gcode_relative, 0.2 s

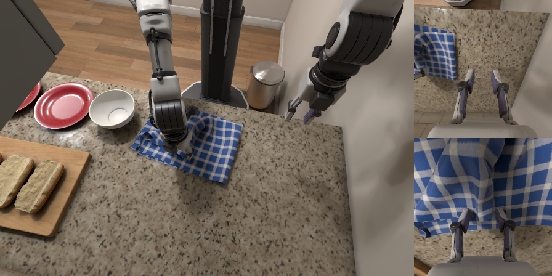R 687 8 19, 0 1 -100, 24 97 1, 53. L 600 310 204, 0 0 -100, 0 100 0, 35. Camera 925 139 632, -45 -8 -89, -21 98 1

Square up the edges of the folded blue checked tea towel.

G4 P0
